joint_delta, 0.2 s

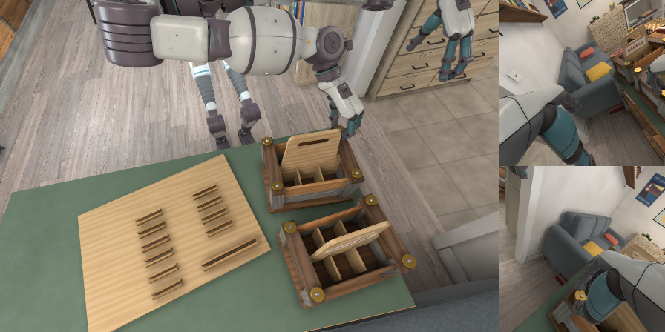R joints 148 7 -107 101 69 -68 91, 715 231 914, 1 2 -100, 98 18 2, 18, tips 23 38 153, 34 78 154, 8 75 153. L joints 83 72 -13 110 72 -93 24, 679 498 1046, 0 1 -100, -100 -1 0, 119, tips 21 14 152, 30 -130 154, 6 -130 154. Torso joints 280. Camera 1088 -155 1523, -49 11 -86, 34 94 -7

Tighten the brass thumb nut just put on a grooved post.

R489478517485507417576501t500501500i500501500m500500500 L501499500501500499501500
